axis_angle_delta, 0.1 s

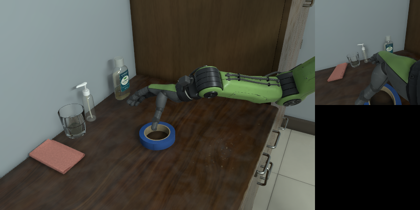R 612 -426 97, 70 13 -70, 30 -95 13, 96, tips 15 -22 118, 21 114 120, 4 114 121, -12 115 117. Camera 737 285 596, -20 -81 -55, -96 26 -4

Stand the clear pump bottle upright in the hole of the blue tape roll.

position: 2.0 -3.8 2.1; rotation: 0.16 -0.61 -0.78 4.8; thumb: 0.0 0.2 0.1; index: 0.0 -1.4 0.5; middle: 0.0 -1.3 0.4; ring: 0.0 -1.1 0.5
